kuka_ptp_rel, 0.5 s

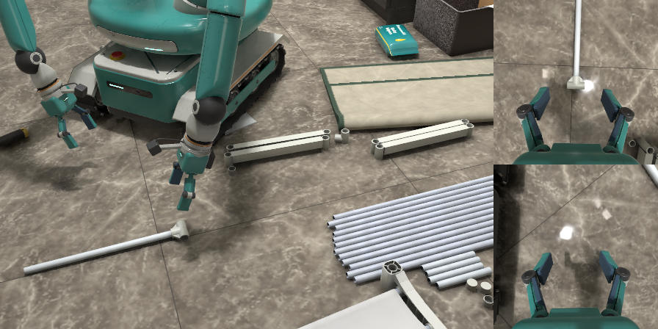R joints -4 72 96 15 15 71, 470 -7 130, -6 40 -91, 99 16 1, 80. L joints 33 63 83 21 19 80, 554 356 127, 30 -27 -91, -71 -71 -2, 87. Torso joints 4. Camera 1306 990 984, -67 -40 -63, -48 88 -5

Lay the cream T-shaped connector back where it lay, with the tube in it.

L: PTP_REL {A1 -0.05, A2 -0.21, A3 0.19, A4 -0.08, A5 0.01, A6 0.13}
